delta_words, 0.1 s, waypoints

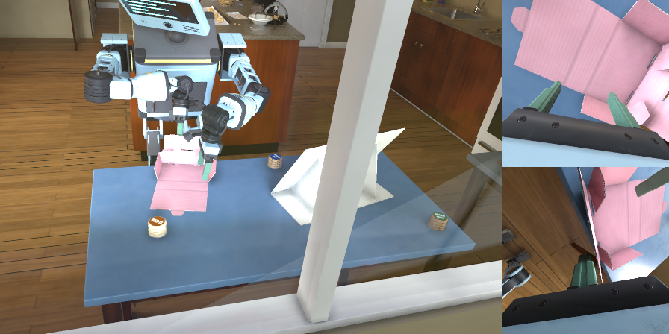R -214 807 1461, 1 91 -42, 3 -42 -91, 0. L -106 814 1268, -18 98 -3, -25 -2 97, 86. Base. Camera 882, 4 53 85, 100 -8 0

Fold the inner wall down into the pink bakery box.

R away 1 L right 5 down 1 away 6 tipaway 1 ccw 11 tipright 1 close 5 B500500500
